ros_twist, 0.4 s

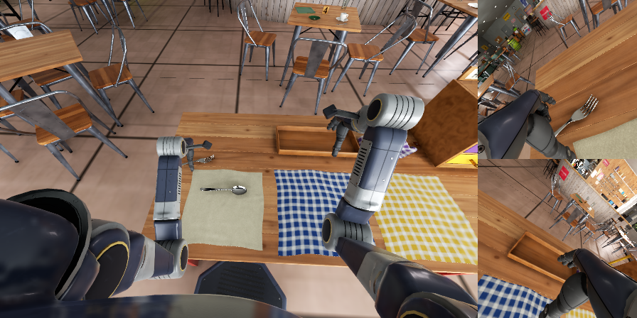R 551 -211 222, 0 0 -100, 100 0 0, 96, tips 15 -12 123, 21 106 124, 4 106 125, -13 107 122, -28 104 102. L 503 300 46, 0 0 -100, -94 -33 0, 69, tips 15 10 123, 15 -103 124, 6 -43 74, -10 -40 66, -21 -39 60. Base. Head 12 54. Camera 105 15 661, 57 12 -81, 20 -98 0

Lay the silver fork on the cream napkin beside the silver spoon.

right_twist: {linear: {x: 0.000, y: 0.000, z: 0.000}, angular: {x: 0.00, y: 0.00, z: 0.00}}
right_gripper: {position: 0.096}
right_thumb: {thumb_x: 0.000, thumb_y: 0.000, thumb_z: 0.000}
right_index: {index_x: 0.000, index_y: 0.000, index_z: 0.000}
right_middle: {middle_x: 0.000, middle_y: 0.000, middle_z: 0.000}
right_ring: {ring_x: 0.000, ring_y: 0.000, ring_z: 0.000}
right_little: {little_x: 0.000, little_y: 0.000, little_z: 0.000}
left_twist: {linear: {x: 0.003, y: 0.005, z: -0.012}, angular: {x: 0.00, y: -0.02, z: 0.08}}
left_gripper: {position: 0.045}
left_thumb: {thumb_x: 0.000, thumb_y: -0.020, thumb_z: -0.011}
left_index: {index_x: 0.000, index_y: 0.021, index_z: -0.011}
left_middle: {middle_x: 0.000, middle_y: 0.000, middle_z: 0.002}
left_ring: {ring_x: 0.000, ring_y: 0.001, ring_z: 0.001}
left_little: {little_x: 0.000, little_y: 0.000, little_z: 0.000}
cmd_vel: {linear: {x: 0.000, y: 0.000}, angular: {z: 0.000}}
head: {pan: 0.00, tilt: 0.00}
